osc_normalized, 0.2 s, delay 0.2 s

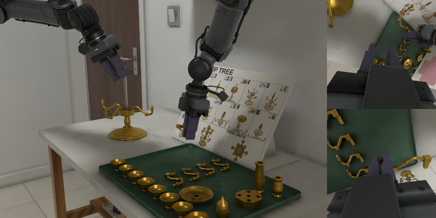R 353 -172 90, -11 14 -98, 40 91 9, 11. L 277 51 264, 37 -31 -87, 10 -92 37, 29. Base. Camera -497 -855 450, 71 66 -25, 67 -74 -2

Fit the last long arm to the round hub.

[-0.075, 0.073, 0.072, 0.109, 0.090, -0.126, 1.00, 0.000, 0.000, 0.000, 0.000, 0.000, 0.000, 0.38, 0.000, 0.000, 0.000]
